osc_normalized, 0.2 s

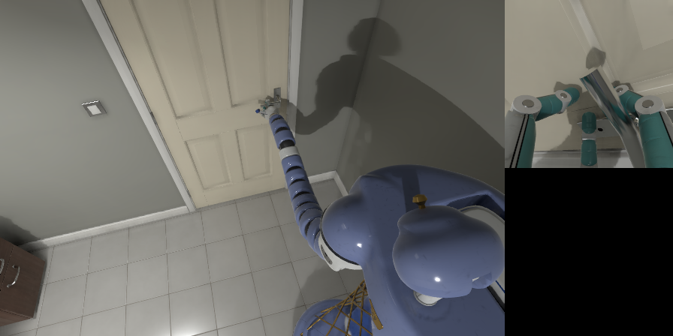R 89 -1224 985, 0 -97 -26, -83 -14 53, 28, tips 0 -21 147, 19 11 147, -19 11 147. Camera 398 69 2123, -8 -60 -79, -97 23 -7

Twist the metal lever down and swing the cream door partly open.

[-0.031, 0.003, -0.048, -0.008, 0.163, -0.002, 0.78, 0.000, 0.000, -0.006, -0.003, -0.001, -0.011, 0.003, 0.001, -0.011]
